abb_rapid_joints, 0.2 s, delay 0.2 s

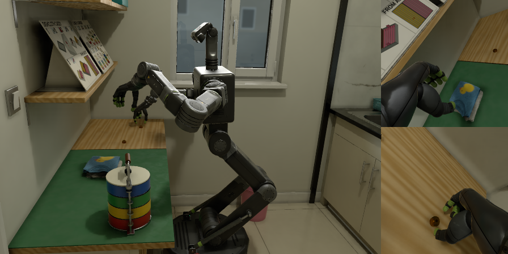R joints -16 59 19 102 66 -56 -8, 395 -493 41, 0 0 -100, 99 13 0, 28, tips 15 15 124, 15 74 125, 6 43 74, -10 40 66, -21 39 60. L joints 83 67 -55 125 86 -69 20, 422 189 326, 14 -11 -98, -76 63 -18, 50, tips 15 -15 125, 21 -79 126, 4 -80 125, -13 -79 122, -27 -82 109. Torso joints 271. Base. Camera 305 1635 700, -11 -94 -31, -99 11 3
T_ROB_R: MoveAbsJ [-16.1,59.1,19.0,102.1,65.7,-56.2,-8.1], vmax, fine, tool0;
T_ROB_R: g_MoveTo 28.3;
T_ROB_R: Set_thumb [14.9,15.3,124.5];
T_ROB_R: Set_index [14.9,73.9,125.2];
T_ROB_R: Set_middle [6.2,43.4,74.3];
T_ROB_R: Set_ring [-10.0,39.9,66.3];
T_ROB_R: Set_little [-21.4,39.1,59.8];
T_ROB_L: MoveAbsJ [83.4,66.7,-55.0,125.3,86.4,-68.7,20.0], vmax, fine, tool0;
T_ROB_L: g_MoveTo 49.7;
T_ROB_L: Set_thumb [14.9,-14.7,124.5];
T_ROB_L: Set_index [21.0,-79.3,125.7];
T_ROB_L: Set_middle [3.8,-79.6,125.4];
T_ROB_L: Set_ring [-12.7,-79.4,121.9];
T_ROB_L: Set_little [-27.3,-82.1,109.1];
Set_torso [271.4];
Set_base [0.0,0.0,0.0];

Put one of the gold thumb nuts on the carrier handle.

T_ROB_R: MoveAbsJ [-16.7,59.0,19.4,102.0,66.0,-56.2,-8.7], vmax, fine, tool0;
T_ROB_R: g_MoveTo 23.7;
T_ROB_R: Set_thumb [14.9,19.4,124.3];
T_ROB_R: Set_index [15.4,74.8,125.4];
T_ROB_R: Set_middle [6.3,43.3,74.5];
T_ROB_R: Set_ring [-10.0,40.9,66.3];
T_ROB_L: g_MoveTo 49.9;
T_ROB_L: Set_thumb [15.0,-14.5,124.5];
T_ROB_L: Set_index [20.9,-79.1,125.7];
T_ROB_L: Set_middle [3.8,-79.3,125.3];
T_ROB_L: Set_ring [-12.7,-79.5,121.9];
T_ROB_L: Set_little [-27.2,-81.3,109.0];
Set_base [-0.1,0.1,0.0];
